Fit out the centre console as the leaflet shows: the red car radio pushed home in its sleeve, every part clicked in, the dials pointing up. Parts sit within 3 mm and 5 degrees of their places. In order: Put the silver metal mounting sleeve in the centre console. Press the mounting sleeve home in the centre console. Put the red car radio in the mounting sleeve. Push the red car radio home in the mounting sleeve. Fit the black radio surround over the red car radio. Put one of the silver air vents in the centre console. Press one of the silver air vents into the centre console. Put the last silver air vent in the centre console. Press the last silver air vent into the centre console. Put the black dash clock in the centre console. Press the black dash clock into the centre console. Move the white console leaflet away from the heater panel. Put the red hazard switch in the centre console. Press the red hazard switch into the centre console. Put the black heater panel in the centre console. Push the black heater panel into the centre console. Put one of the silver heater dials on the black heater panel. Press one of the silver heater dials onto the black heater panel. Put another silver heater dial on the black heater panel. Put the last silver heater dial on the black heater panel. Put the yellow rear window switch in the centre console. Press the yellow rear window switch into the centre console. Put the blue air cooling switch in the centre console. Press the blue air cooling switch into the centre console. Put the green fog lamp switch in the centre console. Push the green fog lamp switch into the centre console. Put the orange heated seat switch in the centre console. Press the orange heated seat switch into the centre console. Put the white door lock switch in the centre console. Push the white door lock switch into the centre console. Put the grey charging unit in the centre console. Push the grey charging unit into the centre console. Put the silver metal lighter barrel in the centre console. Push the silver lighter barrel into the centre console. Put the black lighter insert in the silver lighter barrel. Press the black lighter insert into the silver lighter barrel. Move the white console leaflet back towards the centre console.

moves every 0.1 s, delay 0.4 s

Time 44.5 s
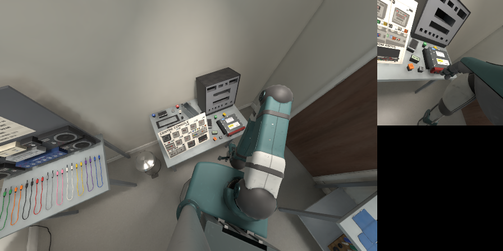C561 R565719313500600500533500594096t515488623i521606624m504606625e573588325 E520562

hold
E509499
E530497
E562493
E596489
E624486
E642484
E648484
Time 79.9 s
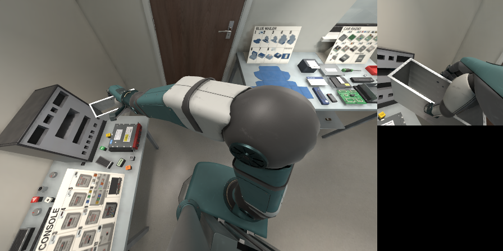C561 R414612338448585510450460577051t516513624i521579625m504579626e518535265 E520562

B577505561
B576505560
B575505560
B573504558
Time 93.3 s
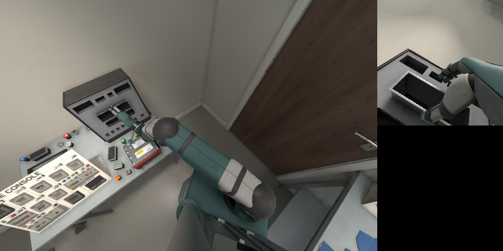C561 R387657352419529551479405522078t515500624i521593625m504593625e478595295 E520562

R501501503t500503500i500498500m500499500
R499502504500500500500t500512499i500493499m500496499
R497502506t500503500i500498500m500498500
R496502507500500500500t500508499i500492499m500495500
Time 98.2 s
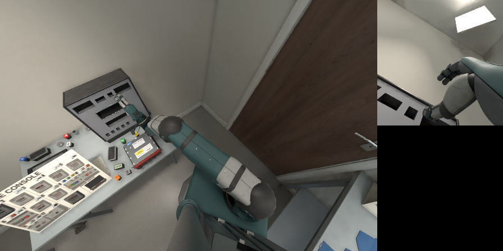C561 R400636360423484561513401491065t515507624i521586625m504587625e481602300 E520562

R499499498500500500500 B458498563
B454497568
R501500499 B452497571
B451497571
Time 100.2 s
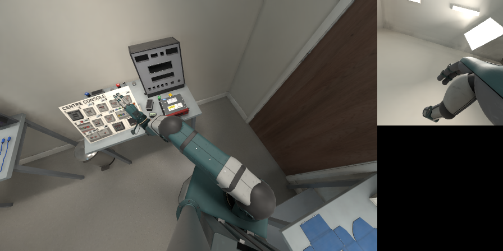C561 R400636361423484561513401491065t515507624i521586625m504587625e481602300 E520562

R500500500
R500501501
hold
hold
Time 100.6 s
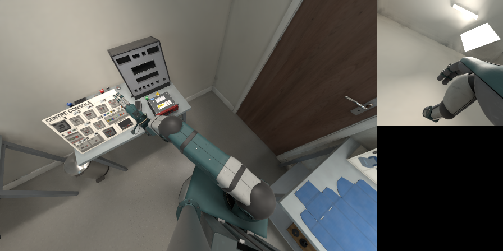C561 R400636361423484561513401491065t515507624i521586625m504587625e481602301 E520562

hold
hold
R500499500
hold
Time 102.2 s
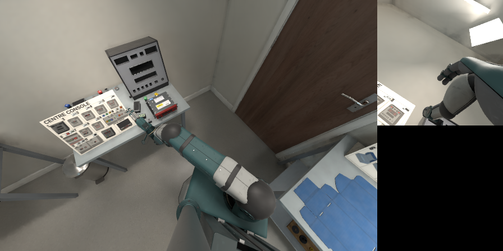C561 R407667356424498565500400497064t515507624i521586625m504587625e480615301 E520562

R543536513495507496500
R545535513496507496500
R545535513496508497500
R545535514497508498500
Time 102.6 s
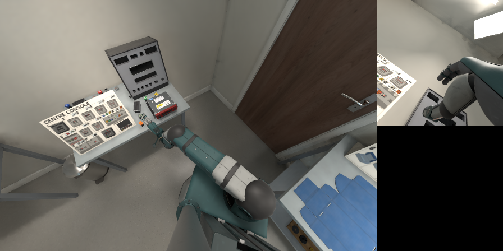C561 R422686360429508570493400504064t515507624i521586625m504587625e485625304 E520562

R542531519499508499500
R537524524501508501500
R528515526502507502500
R520506525502505503500
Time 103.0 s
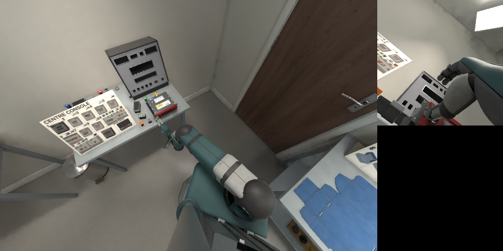C561 R441702365437516576488401511064t515507624i521586625m504587625e492633309 E520562

R511498522503504503500
R505494518503502503500
R502493512502501502500
R500494508502501501500
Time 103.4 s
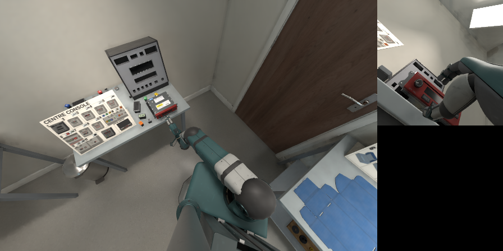C561 R454710375445514582491401511064t515507624i521586625m504587625e501645312 E520562

R499495506
R499496504501500501500
hold
hold
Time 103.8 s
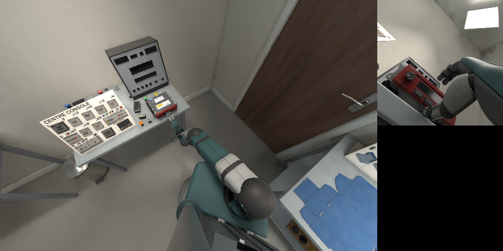C561 R456708382447508584495400507064t515507624i521586625m504587625e505648312 E520562

hold
hold
hold
R500500499
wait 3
R497500505
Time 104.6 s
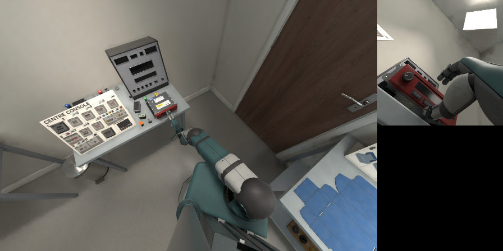C561 R456707383447507584496400506064t515507624i521586625m504587625e505649312 E520562

R494501510
R493501512
R493500512
R493501512
R493502513
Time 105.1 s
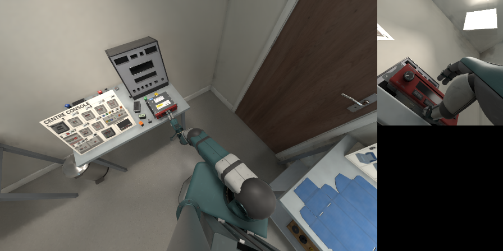C561 R455707385447507584496400506064t515507624i521586625m504587625e505649312 E520562

R492502513
R493501510t500496500
R495501507t500495500
R496501505t500495500
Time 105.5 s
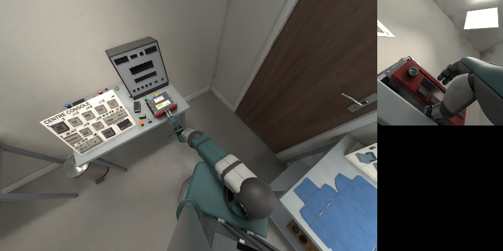C561 R452707390447507584496400506062t515510624i521586625m504587625e506653311 E520562

R497501503t500494500
R498501502
hold
R499502501
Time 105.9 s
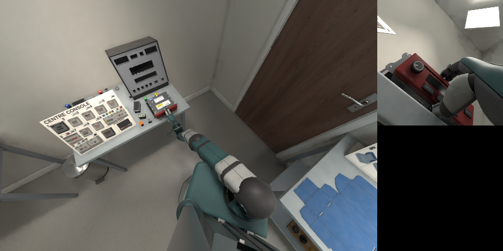C561 R449707394447507584496400506062t515510624i521586625m504587625e508658309 E520562

Rt501495499
R500502501
Rt501494499
Rt501493500
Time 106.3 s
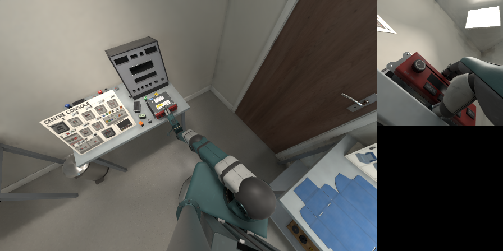C561 R448707395447507584496400506063t515508625i521586625m504587625e508659308 E520562

Rt500492500
Rt500492500
Rt500502500i500493500m500494500
R501503500t500510499i500487500m500488500
R501503501i500487500m500488500
Rt500511500i500494500m500489500
R501500500t499500500i499500500m500501500
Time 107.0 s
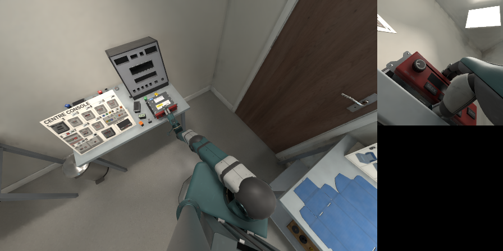C561 R448707395447507584496400506063t515508625i521586625m504587625e508660308 E520562

R501497499t500515498i499491499m500497499
R502493497t502530493i499481496m500491497
R502489496t503540487i500474493m500487496
R503484495t503541487i500477494
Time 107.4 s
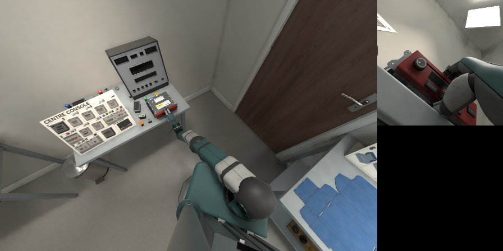C561 R448708395447507584496400506046t516515625i521576625m504576626e509661307 E520562

R503479495t504544486i500476493m500488497
R504476494t503543486
R505474493t503543486
R505473492t504541488i498479494m500490497
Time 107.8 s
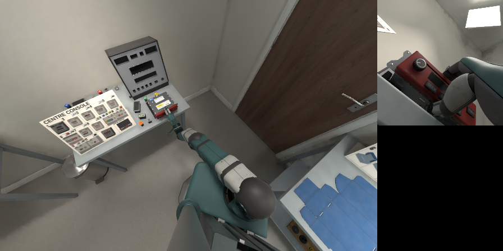C561 R449705393447508584496400506044t516515625i521573625m504574625e507656309 E520562

R505470492t504538489i498481494m500491497
R504472493t505536490i499483495m500492497
R502480496t505534492i499484496m501493498
R501490498i499485496
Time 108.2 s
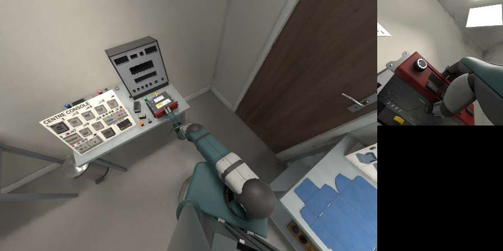C561 R452698391447510584495400508044t514514625i522572625m504573625e504641315 E520562

Rm500494498
hold
hold
hold
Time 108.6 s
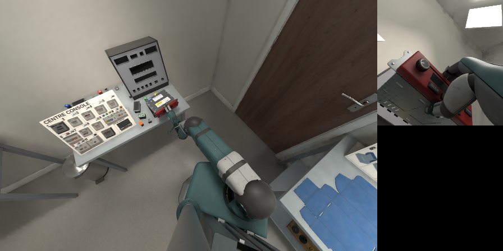C561 R453690388447510584495400508044t514513624i521572625m504573625e502630318 E520562

R501496500t504536491i500484496m500493498
hold
R501496499503500502500t504537491i499483496
R501496499
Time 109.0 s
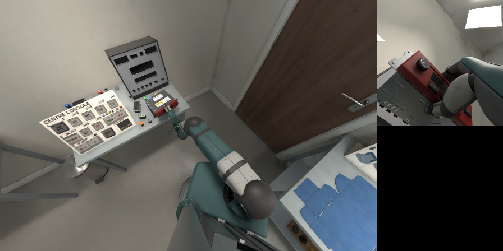C561 R453689388447509584495400508045t515513624i521572625m504573625e502630317 E520562

hold
hold
R509487507502502502500
R517477515502504501500t505536491i500484495
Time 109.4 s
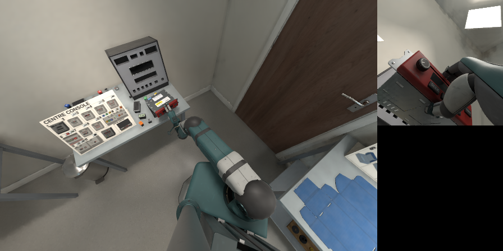C561 R453689388447509584495400507044t515513624i521572625m504573625e502630317 E520562

R521471518502505501500
R522472517501504501500
R523472516501504502500
R525471515502505502500
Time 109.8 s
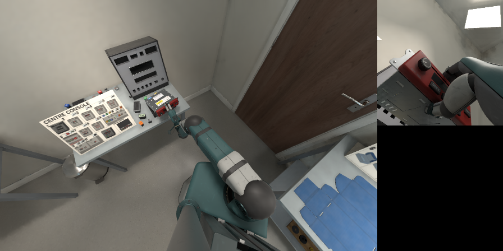C561 R455686391448509585495400507045t514513624i521572625m504573625e503628318 E520562

R525471514502505501500t505538490i499483495
R524471512502505501500
R525472511502504501500
R527472509501505501500
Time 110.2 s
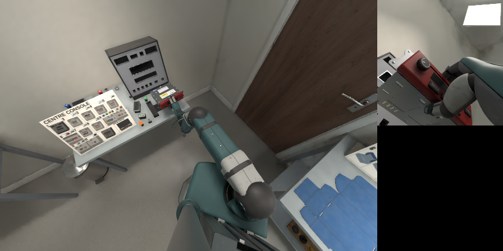C561 R464676398454510588495401509045t515512624i521571625m504572625e507617322 E520562

R527471508501505501500
R527471507502504501500
R527471507502504502500
R527472506502504501500
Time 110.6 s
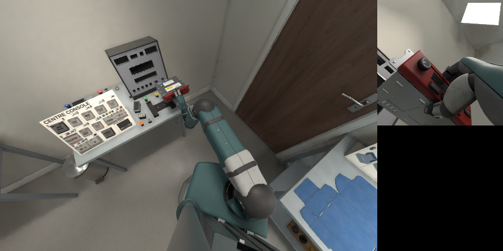C561 R474665403460511591495401510044t515512624i521571625m504572625e512606324 E520562

R527471504502505501500
R527472503502505501500
R528472502502505501500
R528473500502505501500
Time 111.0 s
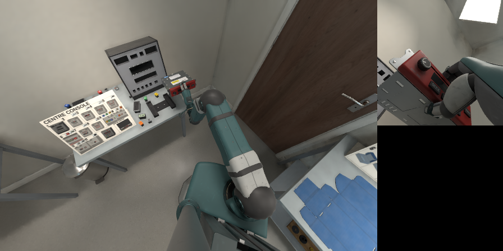C561 R485654406466513593496401512045t515512624i521571625m504572625e518594325 E520562

R529474498502505501500
R527475497502504501500
R518483497502503501500
hold
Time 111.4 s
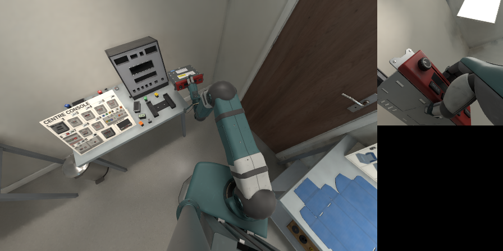C561 R496643408472514595496401513045t515512624i521571625m504572625e524583323 E520562

hold
hold
R501497499503500501500
R501496499504500501500 B500500506
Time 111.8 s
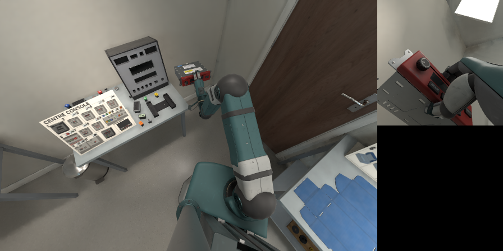C561 R504636407477515596497401514044t515512624i521571625m504572625e529574321 E520562

R501497499 B500500516
B500500528
R499497498 B500500540
B500500550
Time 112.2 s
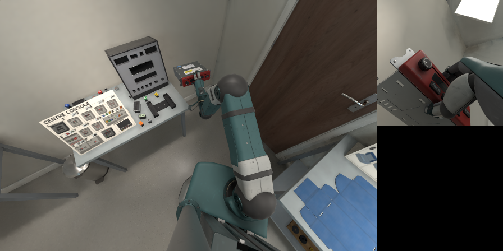C561 R504636407477514596497401514045t515512624i521571625m504572625e529574321 E520562

R498497498t505540490m501493498 B500500559
B500500566
B500500572
R499496498503500501500 B500500576
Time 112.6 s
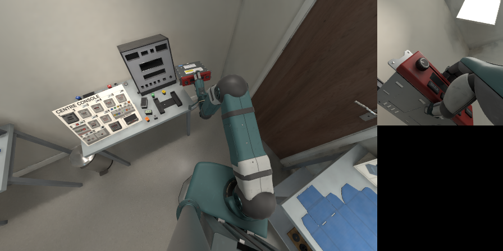C561 R504636407477514596497401513044t515512624i521571625m504572625e531575321 E520562

B501500579
Rt505538490 B501500581
B500500580
B500500577
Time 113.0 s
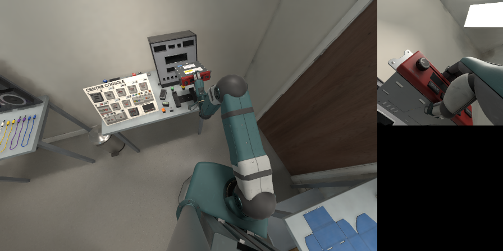C561 R504636407477514596497401513045t515512624i521571625m504572625e531575321 E520562

B500500572
R501497499 B501500566
B501500559
R501497499503500500500 B500500550
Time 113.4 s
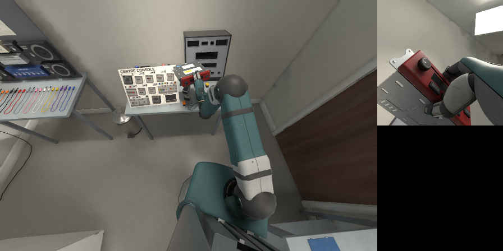C561 R504636407477513596497401513045t515512624i521571625m504572625e531575321 E520562

R502497499 B500500540
B500500528
B500500517
R503497499 B502500509
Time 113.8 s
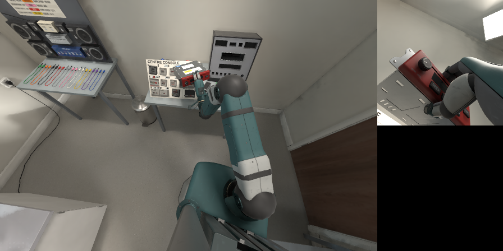C561 R504636407477513596497401513045t515512624i521571625m504572625e530575321 E520562

B509500512
B520500526
R501498501 B531501544
R499498501 B541502559
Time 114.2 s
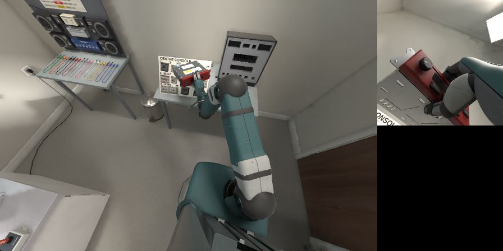C561 R504636407477513596496401513045t516512624i521571625m505572625e529575321 E520562

B548503568
R498498499 B552503573
B552504573
B549503569
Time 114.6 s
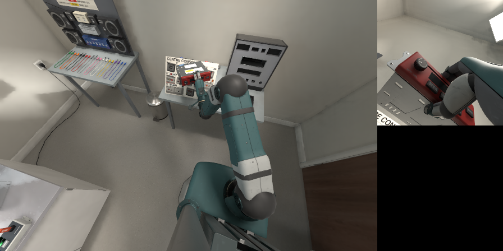C561 R504636407477513597497401513044t515512624i521571625m504571625e530575320 E520562

B542503558
R501496498 B532502545
R501495497 B521501530
R502496497 B510501512
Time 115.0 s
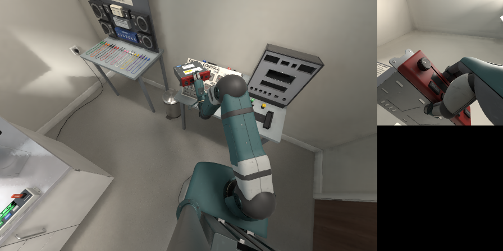C561 R504636407477513596497401513045t516512624i521571625m505572625e530575319 E520562

R503496498
hold
hold
R502497499502500501500
